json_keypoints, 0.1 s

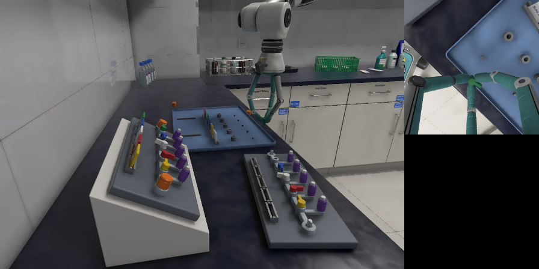R 372 -412 69, 1 -1 -100, -2 -100 1, 8, tips 0 -10 198, 9 6 198, -8 5 198. Base. Camera 883 165 326, -41 -83 -38, -89 45 -2
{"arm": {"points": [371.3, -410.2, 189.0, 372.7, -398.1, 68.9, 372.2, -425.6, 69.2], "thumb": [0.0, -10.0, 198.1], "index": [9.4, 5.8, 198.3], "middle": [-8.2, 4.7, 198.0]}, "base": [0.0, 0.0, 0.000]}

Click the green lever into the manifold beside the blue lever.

{"arm": {"points": [416.0, -336.8, 199.6, 419.8, -329.1, 79.5, 416.5, -348.8, 79.8], "thumb": [0.0, 1.0, 194.2], "index": [-6.8, -4.2, 191.3], "middle": [7.0, -3.8, 191.5]}, "base": [0.1, 0.0, 0.000]}
